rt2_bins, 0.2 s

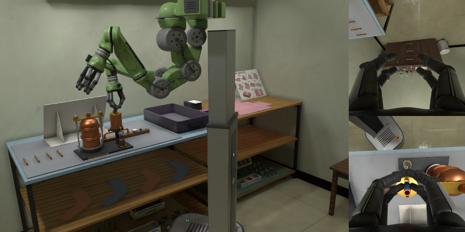R 506 23 1042, -17 12 -98, 59 81 -1, 0, tips 18 -7 146, 18 4 146, -18 12 146, -18 -13 146. L 373 493 1241, 40 41 -82, -71 71 0, 45, tips 18 31 146, 18 -31 147, -18 -31 147, -18 31 146. Base. Camera -436 1560 1454, 34 -90 -26, -94 -35 -4

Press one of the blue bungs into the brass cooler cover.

0 128 128 126 128 128 128 254 128 128 128 128 128 128 128 128 128 128 128 128 128 128 128 128 128 128 162 128 128 128 128 128 128 128 128 128 128 128 128 128 128 128
